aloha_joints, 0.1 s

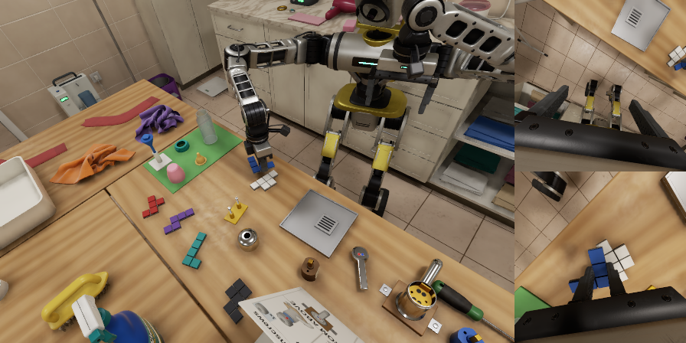R joints 104 43 -106 88 -80 83 -92, 499 -231 51, 0 1 -100, 71 71 1, 24. L joints 117 28 -76 90 -64 115 -109, 389 107 288, 0 0 -100, 0 -100 0, 110. Torso joints 305. Base. Camera 1025 112 714, -55 -39 -74, -45 88 -13
[2.040, 0.489, -1.318, 1.577, -1.112, 2.010, -1.895, 1.00, 1.809, 0.755, -1.854, 1.535, -1.390, 1.455, -1.609, 0.22, 0.305, 0.000, 0.000, 0.000]

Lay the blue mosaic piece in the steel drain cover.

[2.040, 0.489, -1.318, 1.578, -1.112, 2.010, -1.894, 1.00, 1.808, 0.675, -1.851, 1.493, -1.375, 1.452, -1.180, 0.13, 0.305, 0.000, 0.000, 0.000]
